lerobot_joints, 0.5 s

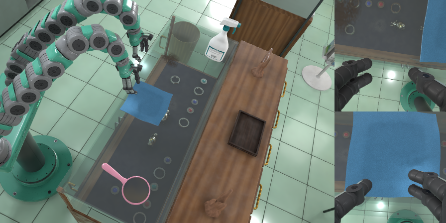R joints -22 15 -7 2 -11 36 128, 704 95 75, 44 -13 -89, -17 -98 6, 50, tips 0 -34 145, 12 33 146, -12 33 146. L joints 0 12 2 3 -3 38 73, 702 261 117, 30 0 -96, -20 -98 -6, 50, tips 0 34 145, 12 -33 146, -12 -33 146. Camera 774 -664 1134, 8 52 -85, 98 11 16
{"right_j1.pos": -21.8, "right_j2.pos": 15.3, "right_j3.pos": -7.0, "right_j4.pos": 1.8, "right_j5.pos": -11.2, "right_j6.pos": 35.9, "right_j7.pos": 127.5, "right_grip.pos": 39, "right_thumb_x.pos": 0.0, "right_thumb_y.pos": -34.0, "right_thumb_z.pos": 145.3, "right_index_x.pos": 11.5, "right_index_y.pos": 32.7, "right_index_z.pos": 146.4, "right_middle_x.pos": -11.5, "right_middle_y.pos": 32.7, "right_middle_z.pos": 146.4, "left_j1.pos": -0.2, "left_j2.pos": 12.1, "left_j3.pos": 2.3, "left_j4.pos": 3.5, "left_j5.pos": -3.0, "left_j6.pos": 37.5, "left_j7.pos": 73.4, "left_grip.pos": 39, "left_thumb_x.pos": 0.0, "left_thumb_y.pos": 33.9, "left_thumb_z.pos": 145.4, "left_index_x.pos": 11.5, "left_index_y.pos": -32.7, "left_index_z.pos": 146.3, "left_middle_x.pos": -11.5, "left_middle_y.pos": -32.7, "left_middle_z.pos": 146.3}

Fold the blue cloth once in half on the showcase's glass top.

{"right_j1.pos": -22.3, "right_j2.pos": 14.2, "right_j3.pos": -6.7, "right_j4.pos": 5.1, "right_j5.pos": -10.4, "right_j6.pos": 33.4, "right_j7.pos": 128.3, "right_grip.pos": 40, "right_thumb_x.pos": 0.0, "right_thumb_y.pos": -34.6, "right_thumb_z.pos": 145.5, "right_index_x.pos": 11.5, "right_index_y.pos": 33.0, "right_index_z.pos": 146.4, "right_middle_x.pos": -11.5, "right_middle_y.pos": 33.0, "right_middle_z.pos": 146.4, "left_j1.pos": -0.2, "left_j2.pos": 12.1, "left_j3.pos": 2.3, "left_j4.pos": 3.5, "left_j5.pos": -3.0, "left_j6.pos": 37.5, "left_j7.pos": 73.4, "left_grip.pos": 40, "left_thumb_x.pos": 0.0, "left_thumb_y.pos": 33.8, "left_thumb_z.pos": 145.4, "left_index_x.pos": 11.5, "left_index_y.pos": -33.4, "left_index_z.pos": 146.2, "left_middle_x.pos": -11.5, "left_middle_y.pos": -33.4, "left_middle_z.pos": 146.2}
